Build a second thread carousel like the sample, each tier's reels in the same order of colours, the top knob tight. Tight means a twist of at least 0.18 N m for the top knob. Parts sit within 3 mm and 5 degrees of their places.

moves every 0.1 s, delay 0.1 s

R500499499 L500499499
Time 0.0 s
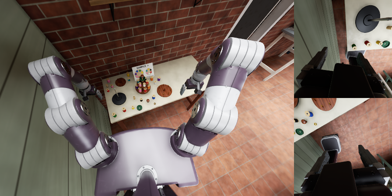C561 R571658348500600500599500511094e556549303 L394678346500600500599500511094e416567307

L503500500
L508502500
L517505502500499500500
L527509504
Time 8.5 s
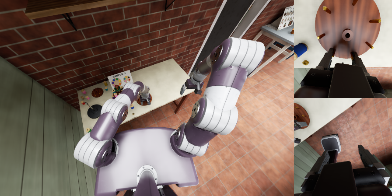C561 R570658347500600500599500511094e555549303 L492729366500600500597500524060e476617325

L499472498
L499481498
L499490499
hold
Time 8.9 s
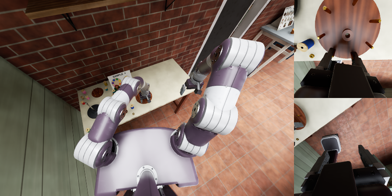C561 R570658347500600500599500511094e555549303 L492721366500600500597500524060e476609325

hold
hold
L496495497
L491490495501500500500
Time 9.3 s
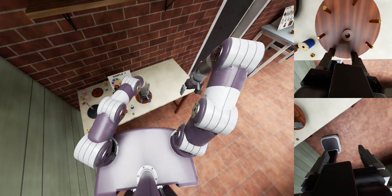C561 R570658347500600500599500511094e555549303 L491720365500600500597500524060e475608325

L484483491
L477476487
L470468483
L464463480
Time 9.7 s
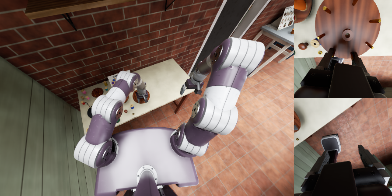C561 R570658347500600500599500511094e555549303 L482711361500600501597500524060e470595323

L461461479
L461460478
L462460477
L462461476
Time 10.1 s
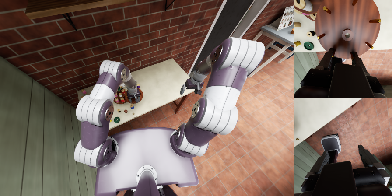C561 R570658347500600500599500511094e555549303 L464692350500600501597500524060e460576318

L460464477
L458468478
L455471479
L452474480
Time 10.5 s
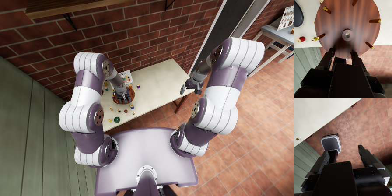C561 R570658348500600500599500511094e555549303 L449680342500600501597500524060e448562308

L448479482499501501500
L445484484
L443490487500500501500
L442496489
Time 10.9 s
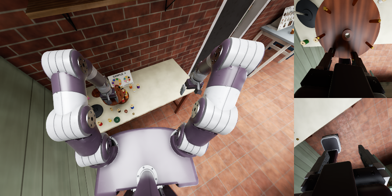C561 R570658348500600500599500511094e555549303 L423674335501600501597499523060e435556301

L442502491
L443506492
L444508493
L445507493
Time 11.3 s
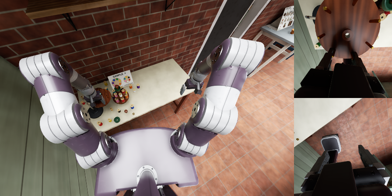C561 R571658348500600500599500511094e556549303 L400677332501600500597499523060e421560300

L445506493
L445505494
L452505494
L462505495
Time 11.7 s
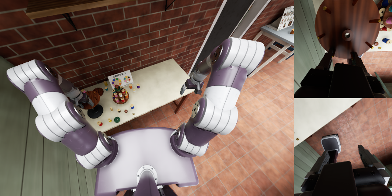C561 R571658348500600500599500511094e556549303 L381679330501600500597499524060e408566298

L477506497
L489507498
hold
hold
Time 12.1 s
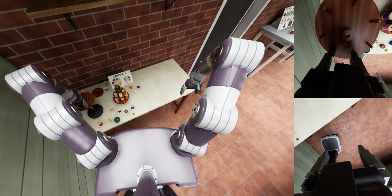C561 R571658348500600500599500511094e556549303 L374682329500600500597500523060e404569298

hold
hold
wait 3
L502499499
hold
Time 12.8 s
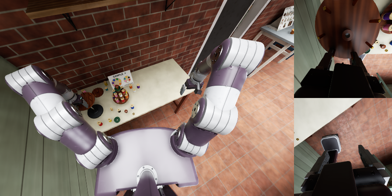C561 R571658348500600500599500511094e556549303 L374682329500600500597500523060e404569298

hold
hold
L500507500
L501514501
L501513500
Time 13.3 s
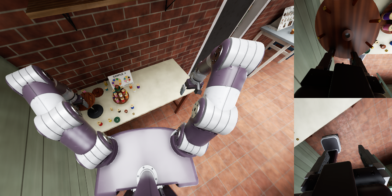C561 R571658348500600500599500511094e556549303 L374685329500600500597500524060e403571299

L501507499
L501504498
L502503498
L501501499
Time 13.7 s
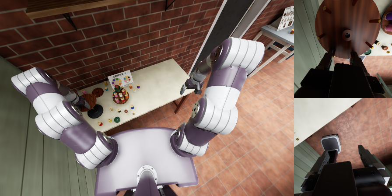C561 R571658348500600500599500511094e556549303 L375688329500600500597500523060e402573300

hold
hold
hold
L501504499
L501511499
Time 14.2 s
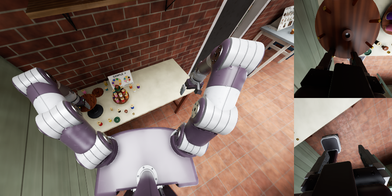C561 R571658348500600500599500511094e556549303 L375689329500600500597500523060e402574300

L500522500
L500530499
L500534499
L500535499
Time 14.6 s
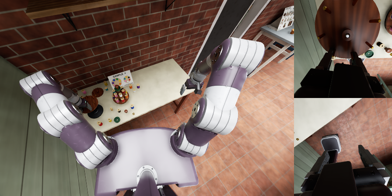C561 R571658348500600500599500511094e556549303 L374699329500600500597500524060e399584303

L500535499
L501534498
L501533498
L501532499
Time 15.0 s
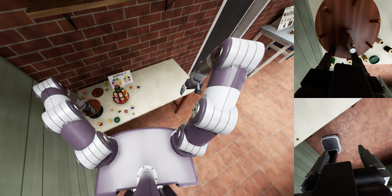C561 R571658348500600500599500511094e556549303 L374717329500600500597500523060e396597306

L501526499
L501519500
L501513500
L501510499500501500514
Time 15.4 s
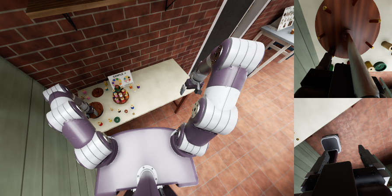C561 R571658348500600500599500511094e556549303 L375726329500600500597500524060e396606307

L501505499500501500510
hold
hold
hold
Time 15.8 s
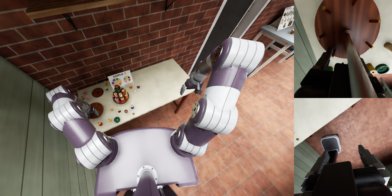C561 R571658348500600500599500511094e556549303 L375728329500600500597500523070e395608307

hold
L500494499
L500488499
L501477499500499500500
L503468499500497500503
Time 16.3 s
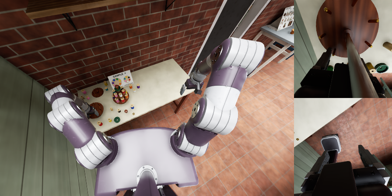C561 R571658348500600500599500511094e556549303 L375723329500600500597500523070e396603307

L506464502500493500500
L511467505500488500476
L518479508500481499500
L524491511500475499472
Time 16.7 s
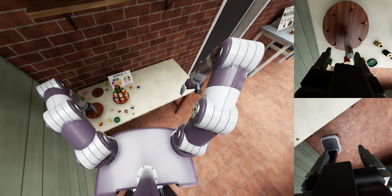C561 R571658348500600500599500511094e556549304 L378711331499600501593501536053e400591307

L527500512500471499500
L527504514500469500500
L526506514500469499500
L526507513499469497500
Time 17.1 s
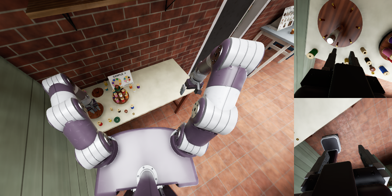C561 R571658348500600500599500511094e556549303 L390712338500600500565500576041e407592312

L527508512495469490500
L529508513492469482500
L530508514492470477500
L529507514495472476500
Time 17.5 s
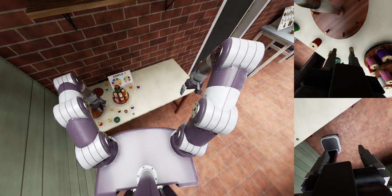C561 R570658348500600500599500511094e555549303 L401715343518598494530500596041e408600317

L525507512498477480500
L518508509500482486500
L511509506501489492500
L505509502
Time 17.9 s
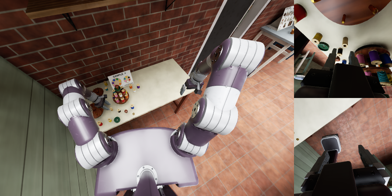C561 R571658347500600500599500511094e556549303 L410719348543590500498501600041e405609317

L502506500501499499500
hold
hold
hold
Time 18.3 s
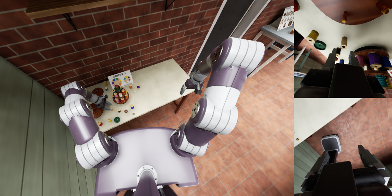C561 R571658347500600500599500511094e556549303 L411722348544590501496500600041e405611317

L500504499
L500510499
L500519499
L500524499
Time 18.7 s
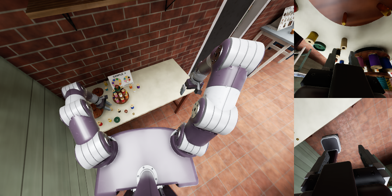C561 R571658348500600500599500511094e556549303 L411725348544590502497500600041e405616317

L500521498
L499514499
L500506499
hold
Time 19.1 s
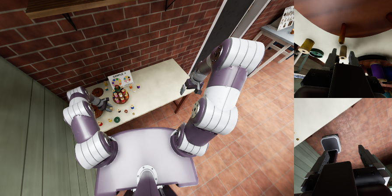C561 R571658347500600500599500511094e556549303 L411733348544590501497500600041e405623316

hold
L500499499500500500478
L500500499
hold
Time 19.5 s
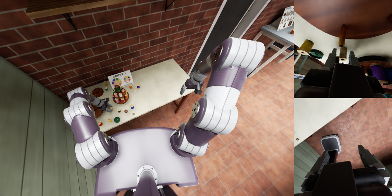C561 R571658348500600500599500511094e556549303 L410733348544590501497500600022e405623316

hold
L500500500500500500490
hold
L500499500
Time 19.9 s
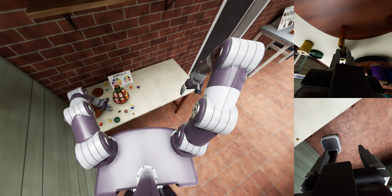C561 R571658348500600500599500511094e556549303 L410733348545589501497500600021e405623316

L500494500
L500487500
L500476499
L500469499
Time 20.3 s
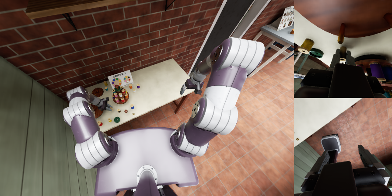C561 R571658347500600500599500511094e556549303 L411730348544590502496500600021e405617316

L500473499500500500500
L501482499
L501490499
hold
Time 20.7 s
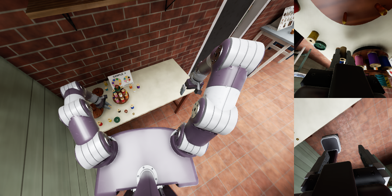C561 R571658348500600500599500511094e556549303 L410720348544590502496500600021e405609316

hold
hold
L497495499500498500500
L492491498500495500500
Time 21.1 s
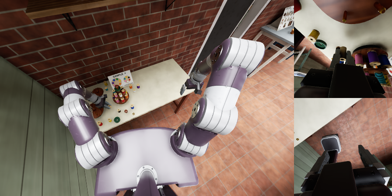C561 R571658347500600500599500511094e556549303 L410719348544590502495500600021e405609316

L486483498500490500500
L481475497500486500500
L473466496500482500500
L467461495500479500500
